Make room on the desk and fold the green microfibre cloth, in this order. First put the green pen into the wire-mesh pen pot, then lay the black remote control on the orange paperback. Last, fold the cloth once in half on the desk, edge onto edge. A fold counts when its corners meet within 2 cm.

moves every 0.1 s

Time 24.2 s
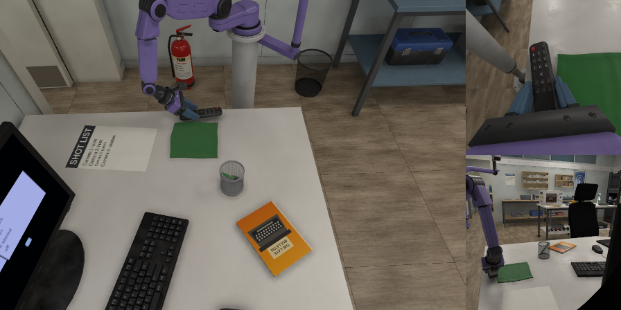C552 R465723474568572514521500402045e440617482

R500487500
R500491500
hold
hold
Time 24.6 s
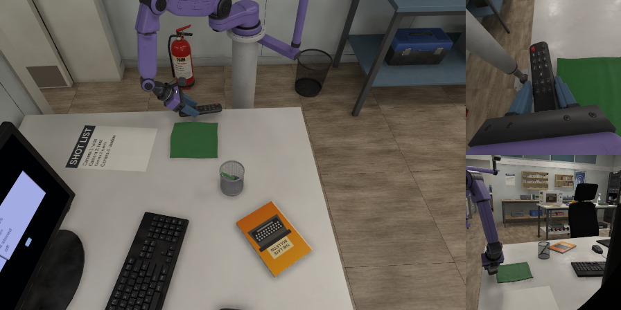C552 R465719475568572515521500402045e441614483

R500499500
R500499500
hold
R500497499500501500500
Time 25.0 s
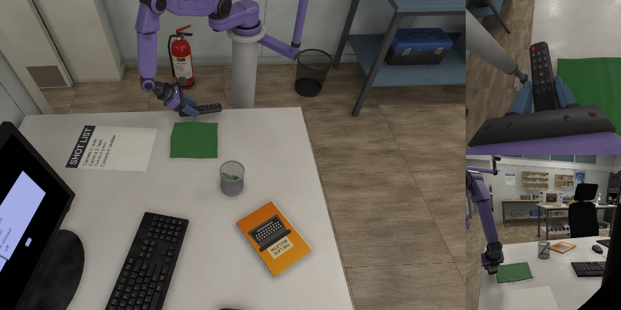C552 R465718475568572514521500402045e441614483

R501493497
R503488495500502500500
R505484492500503499500
R508478488500505499500
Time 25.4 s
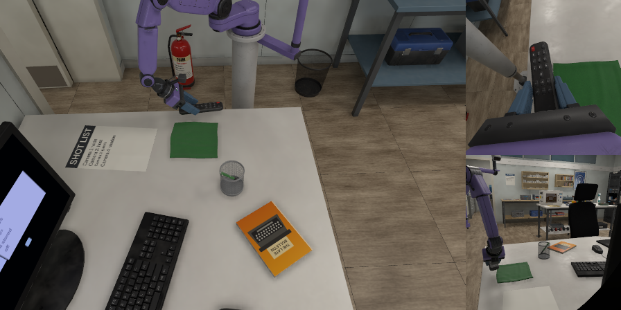C552 R466712472569572512517500401045e443610484

R511473484500506500500
R513470480500507500500
R516470477500509499500
R519471474500511499500
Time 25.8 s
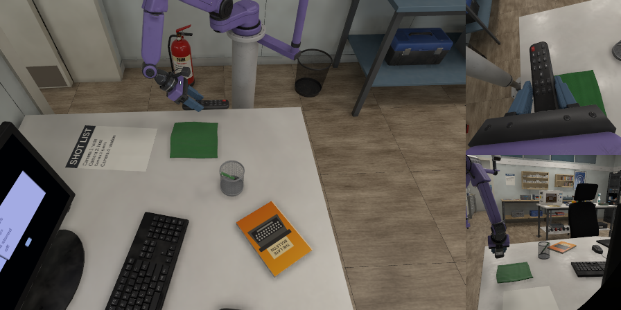C552 R472701464569572504506500400045e451599485

R519473473500511500500
R520477470500511500500
R521480468500512499500
R522483467500513499500
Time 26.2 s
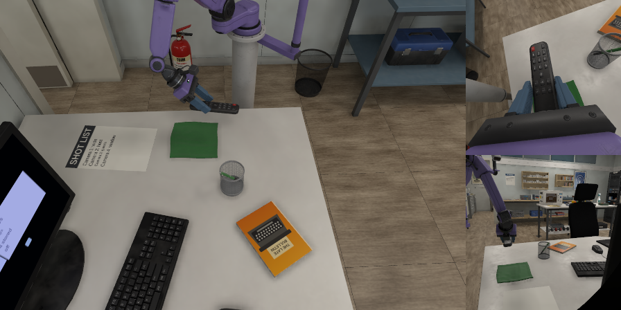C552 R482689449569572490486500401045e461592484

R521486467499513500500
R521488466499513500500
R521489466500513500500
R522490465500513500500
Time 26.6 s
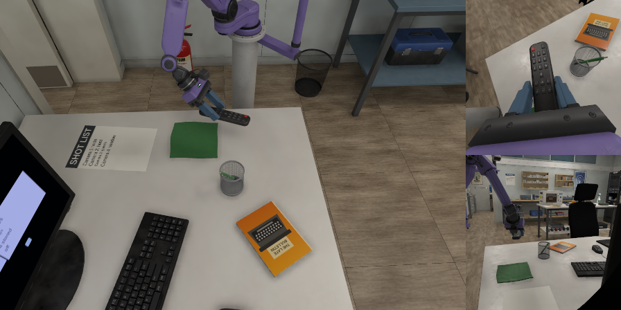C552 R491684434565572477466500406045e470588482

R522493464500513500500
R521495463499513500500
R521496463499513500500
R520496462500513499500
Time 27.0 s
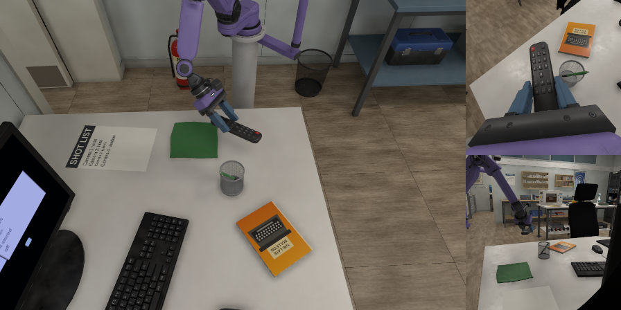C552 R501682417559572464448500414045e479588478

R520497463500512500500
R519499463500512500500
R519499463499512500500
R518500464499511500500
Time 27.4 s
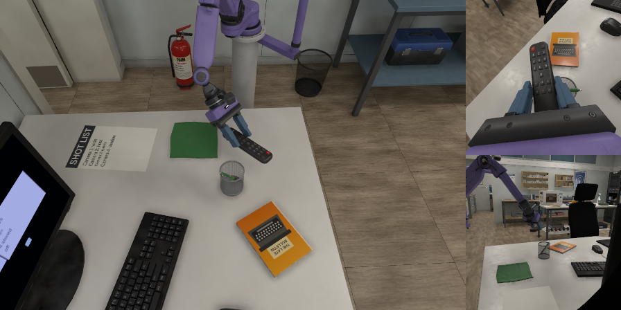C552 R509682402553572455435500424045e488590472

R518501464500511500500
R518502463500511500500
R517505463499511500500
R516508463499510500500
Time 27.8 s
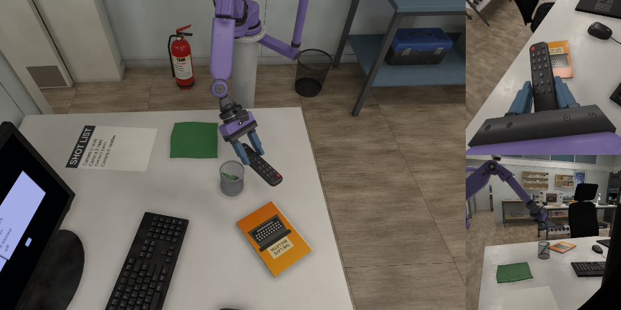C552 R518684384544572446422500437045e497595465

R515510463500510500500
R514513463500510500500
R514516464499509500500
R513520467499508501500
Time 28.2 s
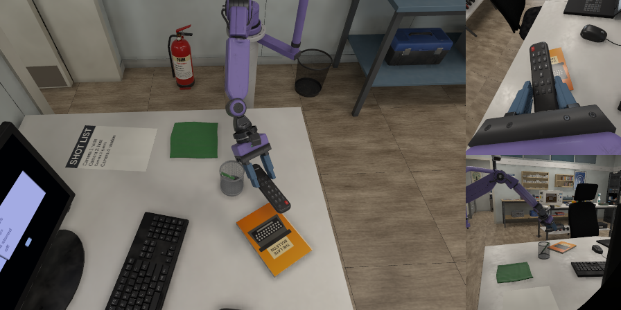C552 R525690368536572440414501449045e505606456

R511523469500507501500
R510527472500506500500
R508530475499505500500
R506531480499504500500
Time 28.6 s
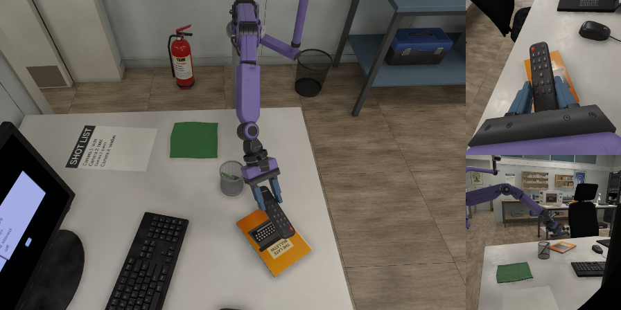C552 R530702356531572437410501457045e511622449

R505532485500503501500
R503529488500502501500
R501525491
R500521494
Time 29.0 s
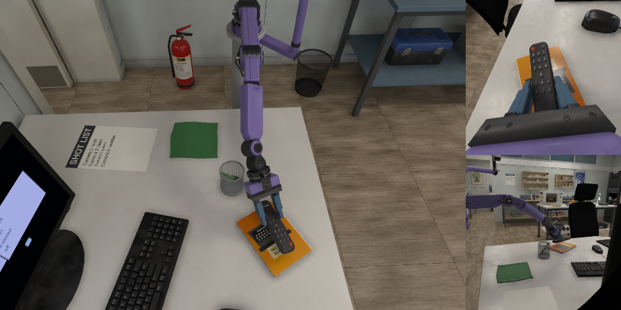C552 R531714352528572437409500459045e514638446

R501517496
R502511497
R500506498
hold
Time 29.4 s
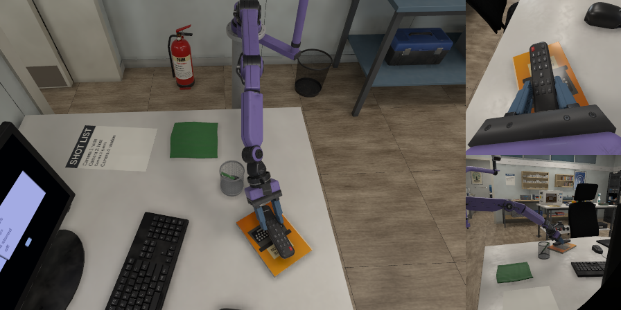C552 R532719351528572437409500459045e515646446

hold
R500500500
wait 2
R500501500
R500503500
R501504500
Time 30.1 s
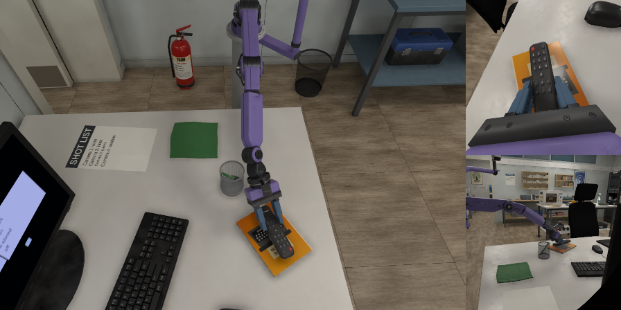C552 R532720351528572437409500459045e515647447

R501506500
R501507499
R500507499
R500506499
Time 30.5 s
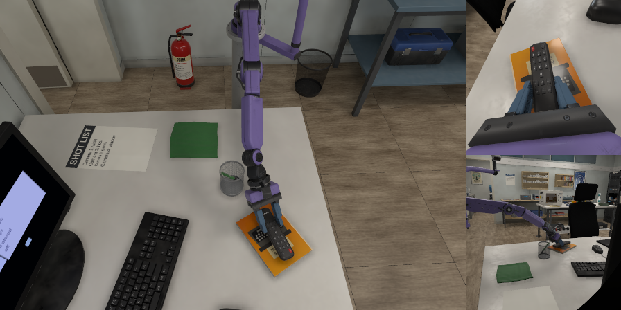C552 R532723351528572437409500459045e515651447

R500504499
R501503500
hold
R500501500
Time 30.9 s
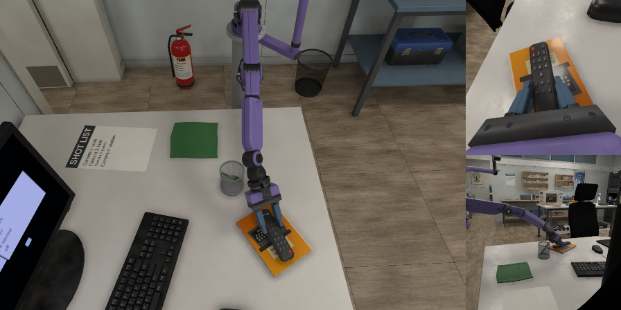C552 R532724350528572437409500459045e515653447

hold
hold
R500500500500501500523
hold
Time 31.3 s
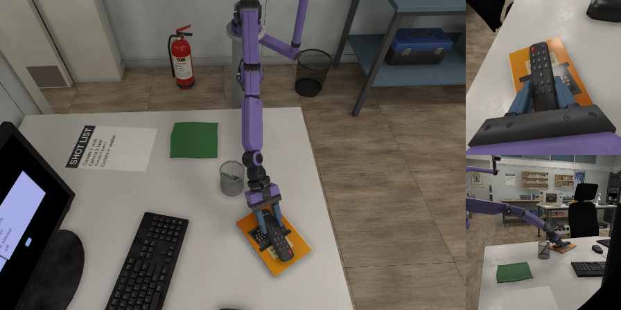C552 R532724350528572436409500459045e515653447

hold
hold
hold
hold
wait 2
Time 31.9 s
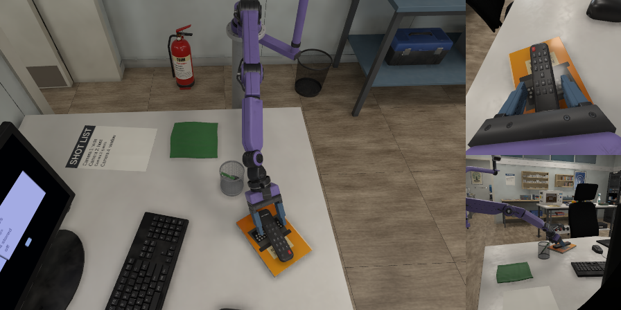C552 R532724350528572436408500460068e515653447

R499497500
R499493501
R499486502
R499479503
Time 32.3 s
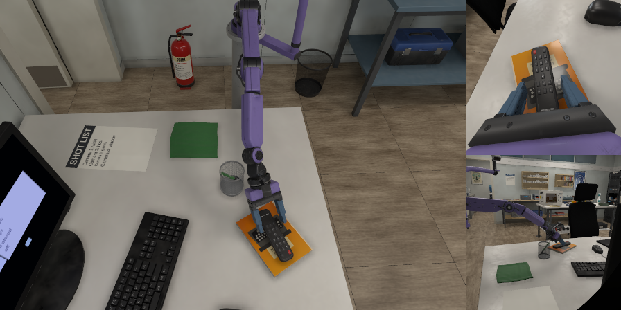C552 R532719351528572436408500460068e515647447

R498472506
R496467509501500501500
R495462513502501501500
R494460517502501501500
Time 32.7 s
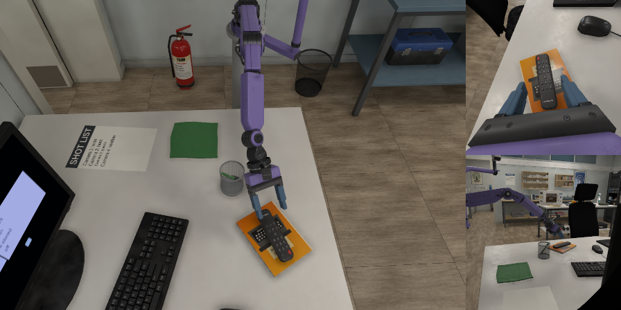C552 R530704356527573437408500461068e514628448

R490462521503502501500
R488465524504502501500
R486469529505502502500
R485474533506503502492
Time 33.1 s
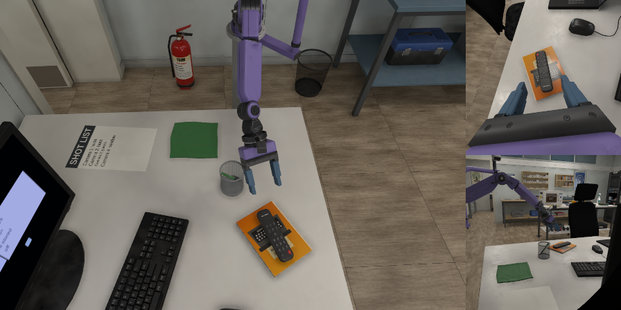C552 R524689367523577441407499464068e512607455

R484479536507504502500
R481483538508504503500
R479487539509504503500
R480492539510504503492
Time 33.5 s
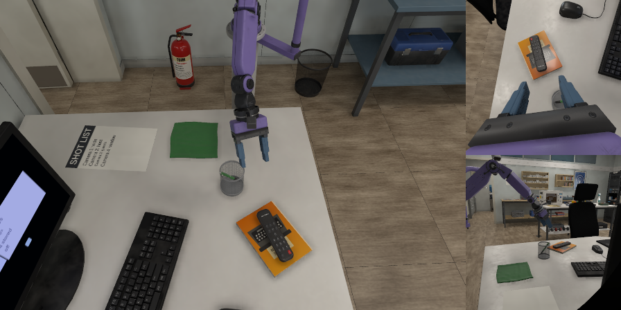C552 R517682382517583447405500469060e511592465

R480495540510505503500
R479497541511505503492
R479500542512505503500
R478504542512505503492
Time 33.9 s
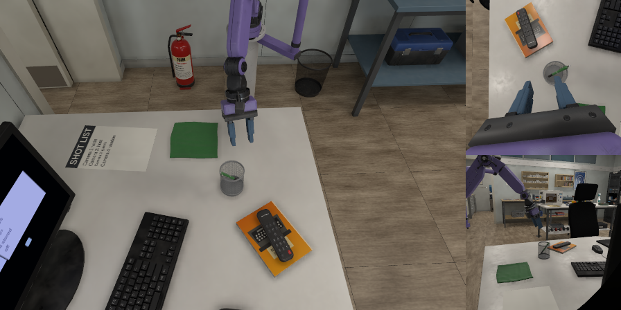C552 R507680402509592462403500477036e509584474

R477507541511506502500
R476510540511506502500
R476513539512505502500
R477515538511505502500
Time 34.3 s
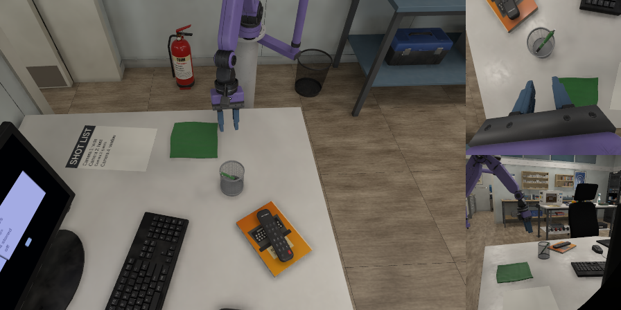C552 R498684418504597475401500484036e506581479

R478520536510506502500
R479525535510506501503
R479528533509505501500
R481529531508505501500
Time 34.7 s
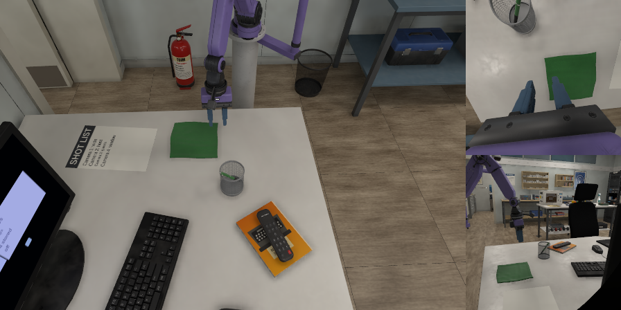C552 R487696435501600490400500493036e500583477

R485532527507504501500
R487535523506504500495
R490536517505503500500
R493534511503502500500
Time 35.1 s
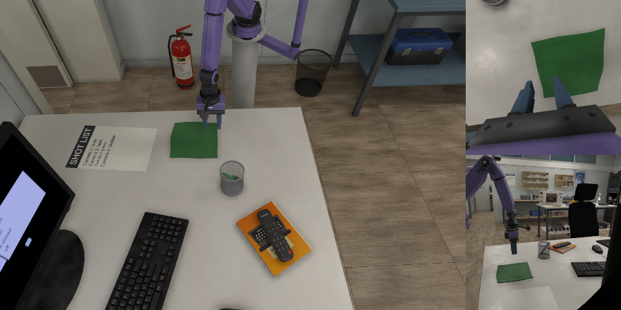C552 R482710444500600498400500498039e493591470

R496528506502501500505
R498522504
R499516501
R499509500
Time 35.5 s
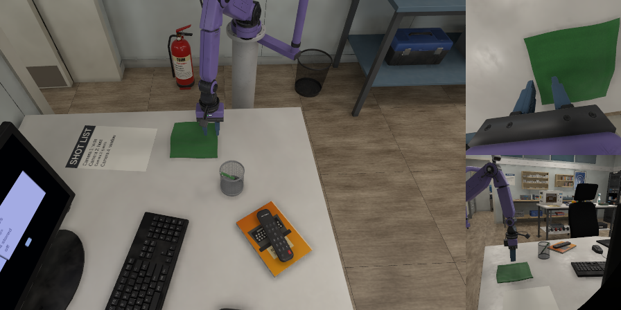C552 R481721445500600500400500499034e489599465

R500504499
hold
hold
hold
R500502501
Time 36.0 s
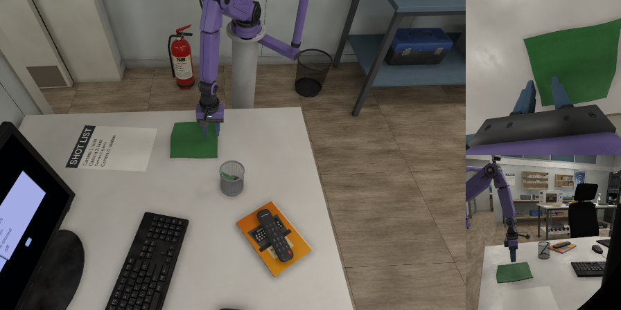C552 R481722445500600500400500499034e489600464

R499505501
R499508501
R500510500
R500511500
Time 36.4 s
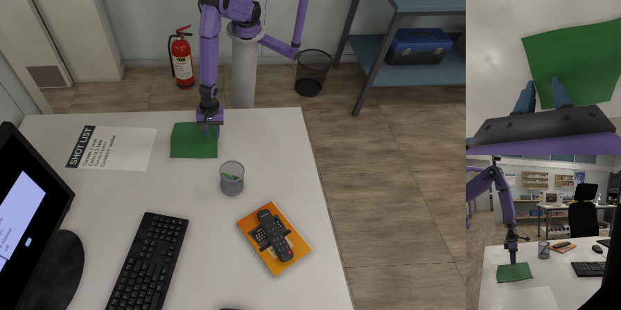C552 R481725446500600500400500499034e488603463

R500512500
R500511499
R500509499
R500507500
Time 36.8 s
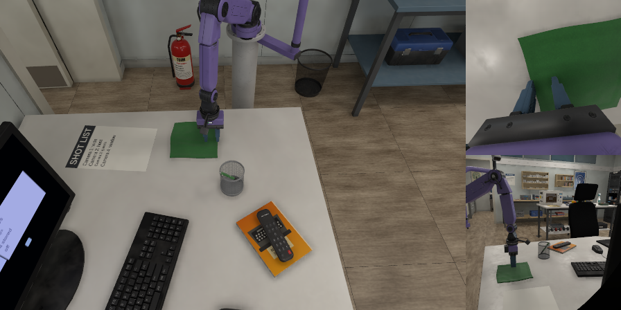C552 R481730445500600500400500499034e487607460

R500505501
R500504501
R500504501500501500500
hold
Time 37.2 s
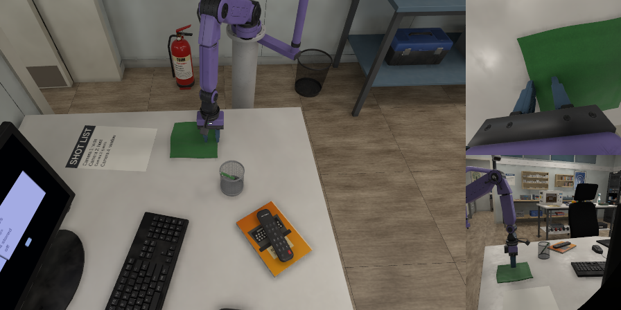C552 R481730445500600500400500499034e487608460

hold
R500503501500500500496
R500502501500500500490
R500502501500500500490
R500502501501500500490
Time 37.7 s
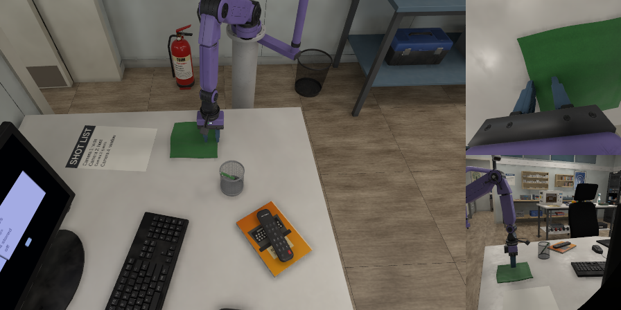C552 R481730445500600500400500499034e487608460

hold
hold
hold
R500502501500500500497
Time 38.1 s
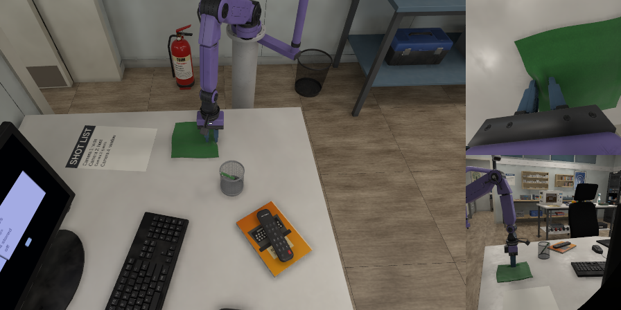C552 R481730445500600500400500499024e487608460

R500502501500500500496
R501502501500500500508
hold
hold
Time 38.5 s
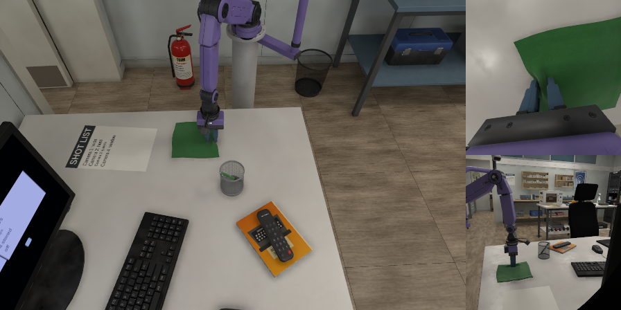C552 R481730445499600500400499500022e487608460

hold
R500502501500500499496
hold
hold
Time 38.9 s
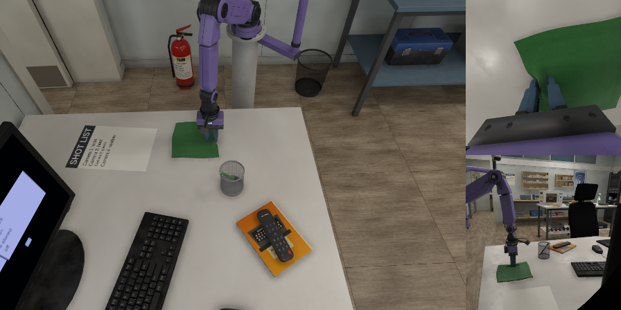C552 R481730445500600500400500499018e487608460

hold
hold
hold
R500502500501500500496
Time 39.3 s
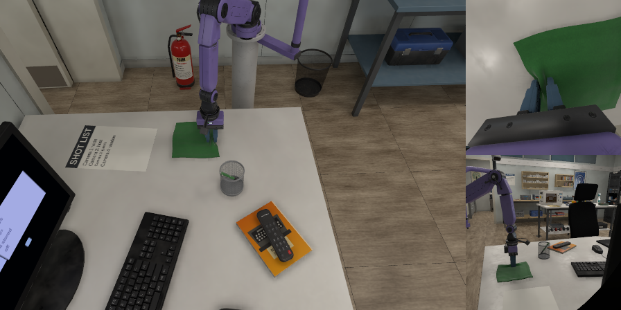C552 R481730445500600499400500499018e487608460

hold
hold
hold
R501502501500500500496
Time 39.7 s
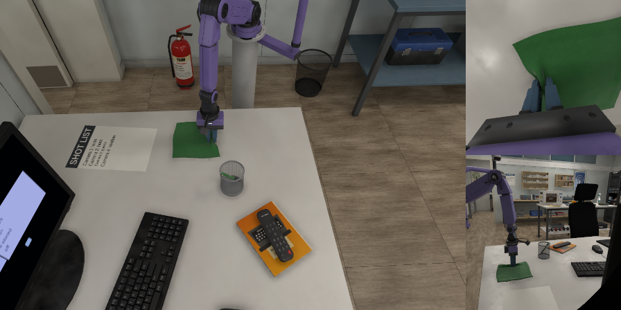C552 R481730445500600500400500499014e487608460

hold
hold
hold
R500502500500500500497
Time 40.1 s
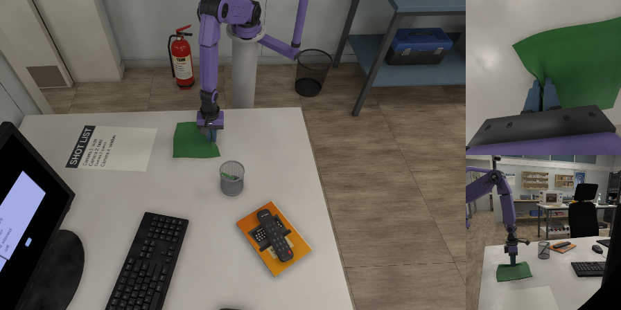C552 R481730445500600500400500499010e487608460

hold
hold
hold
hold
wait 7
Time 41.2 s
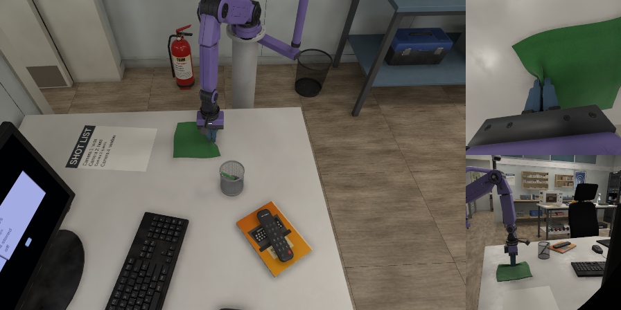C552 R481730445500600500400500499008e487608460

hold
hold
hold
hold
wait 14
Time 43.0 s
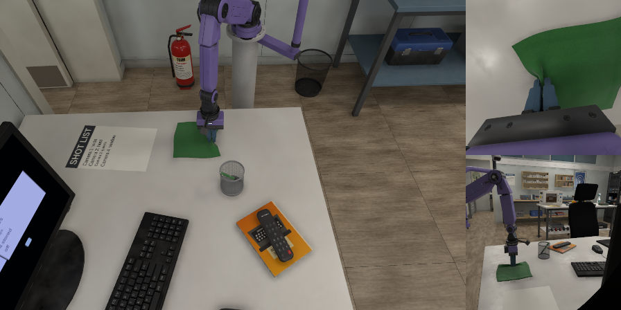C552 R481730445500600500400500499008e487608460

hold
hold
hold
hold
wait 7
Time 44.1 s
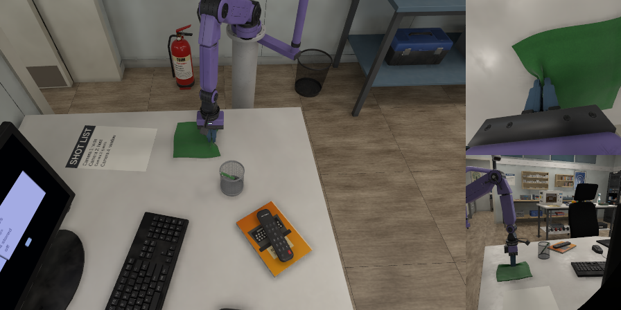C552 R481730445500600500400500499008e487608460

hold
hold
hold
hold
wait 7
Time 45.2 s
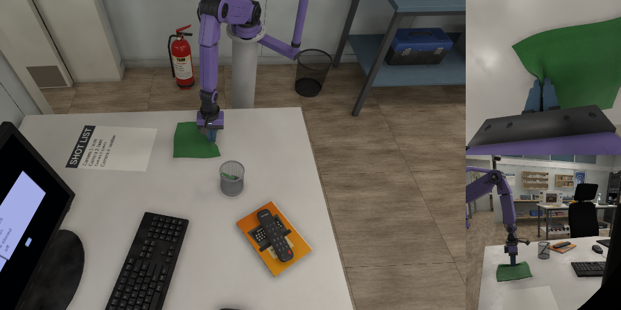C552 R481730445500600500400500499008e487608460

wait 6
R500501500
R500499500500500499500
R499495501500500498500
R498492501500500498500
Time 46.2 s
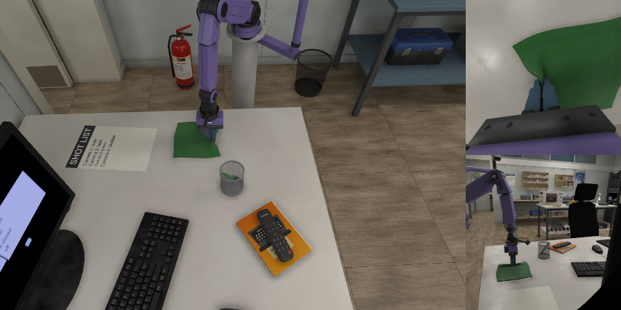C552 R481729446501600500400501499008e487607461

R496489500500500496500
R494486500500500494500
R491486499500500493500
R490487499500500492500
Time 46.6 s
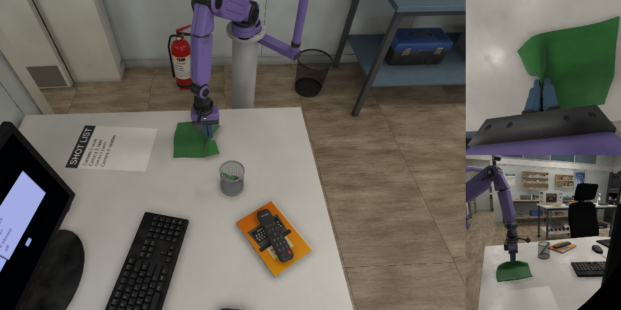C552 R478724446509600500400509499008e482603464

R490488499500500491500
R489490501500500490500
R488491500500500490500
R487492500500500490500
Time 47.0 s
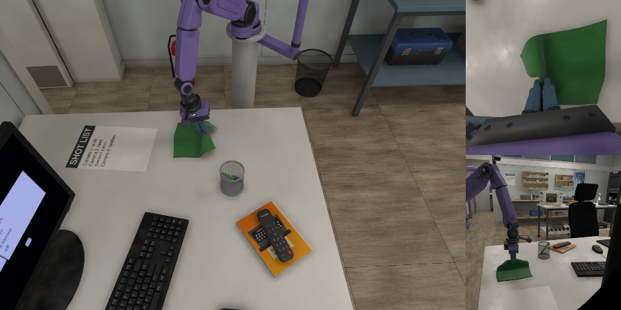C552 R473719445523597500403523499008e475602468

R487493501500500490500
R487494501500500490500
R489495500500500491500
R492497500500500493500
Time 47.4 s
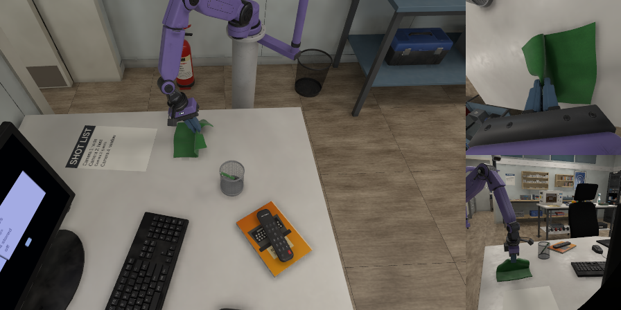C552 R468716446537593500407537499007e466604471

R495499500500500495500
R496500500
R498500500500500499500
R499500500
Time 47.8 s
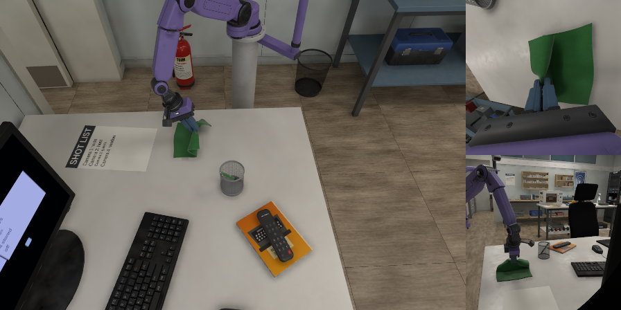C552 R466716446542591500409542499007e464606472

hold
hold
hold
hold
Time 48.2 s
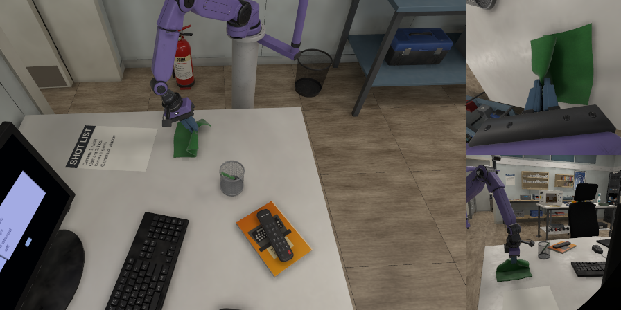C552 R466716446542591500409542499007e464606472

hold
hold
hold
hold
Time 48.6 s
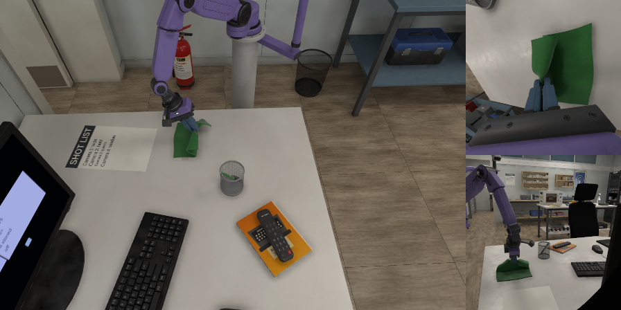C552 R466716446542591500409542499007e464606472

R499500500
R498500500500500498500
R496501500500500496500
R493501500500500495500
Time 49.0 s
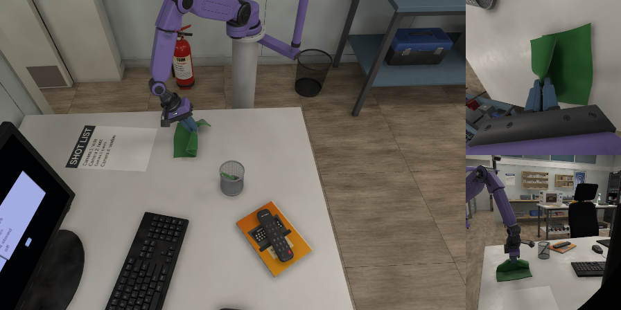C552 R465716446545589500411545499007e462607472

R490502499500500493500
R488503499500500491500
R488504500500500491500
R488505500500500491500
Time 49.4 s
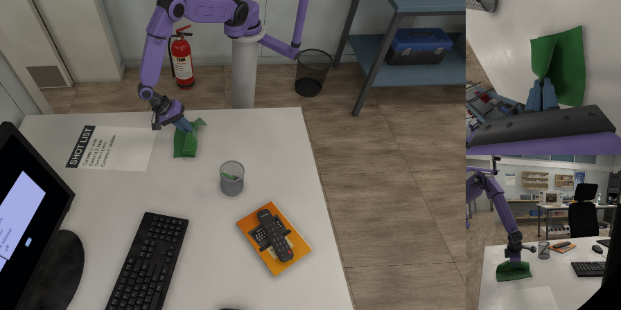C552 R460717445556583501417556499007e455614473

R489506500500500491500
R490508500500500492500
R493509500500500494500
R495510500500501495500
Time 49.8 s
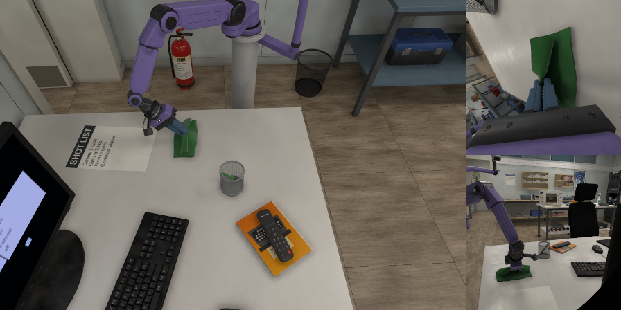C552 R456721445565576501424565499007e448624474

R496509501500501497500
R497508501500500498500
R499506500
R499503500
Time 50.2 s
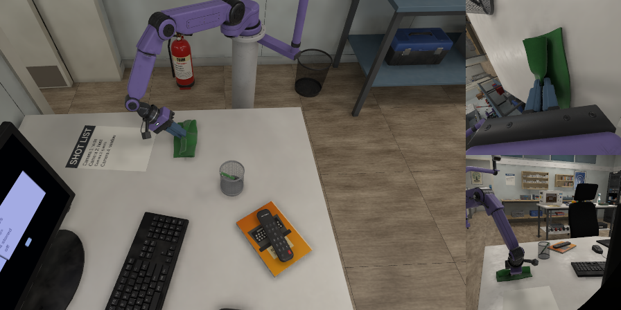C552 R454724446568573501427568500007e446629474

R500501500
hold
hold
hold
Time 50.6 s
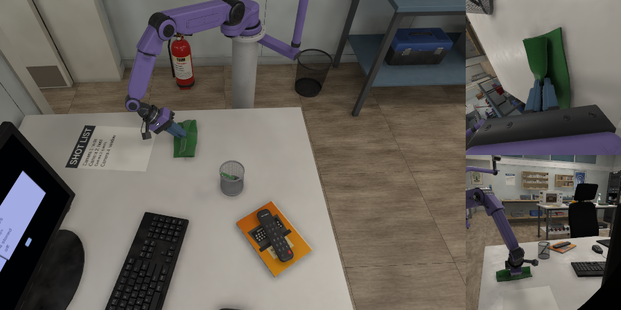C552 R454724446568573501427568500007e446629474

hold
R500500500500500500525
hold
hold
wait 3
